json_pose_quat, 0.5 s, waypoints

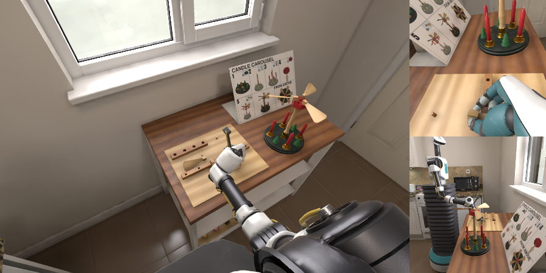R 506 -400 832, 70 5 -72, -12 -98 -18, 0, tips 14 36 124, 16 58 125, 6 44 65, -9 41 58, -21 41 53. Base. Head -28 49. Camera 60 -41 1560, 58 -31 -75, -47 -88 0
{"arm": {"position": [0.506, -0.400, 0.832], "rotation": [0.062, -0.922, 0.091, -0.372], "gripper": 0.000, "thumb": [0.014, 0.036, 0.124], "index": [0.016, 0.058, 0.125], "middle": [0.006, 0.044, 0.065], "ring": [-0.009, 0.041, 0.058], "little": [-0.021, 0.041, 0.053]}, "base": [0.000, 0.000, 0.000], "head": [-0.487, 0.850]}

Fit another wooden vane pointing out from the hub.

{"arm": {"position": [0.506, -0.400, 0.854], "thumb": [0.016, 0.046, 0.121], "index": [0.017, 0.050, 0.123], "middle": [0.006, 0.045, 0.063], "ring": [-0.010, 0.042, 0.056], "little": [-0.021, 0.042, 0.051]}}
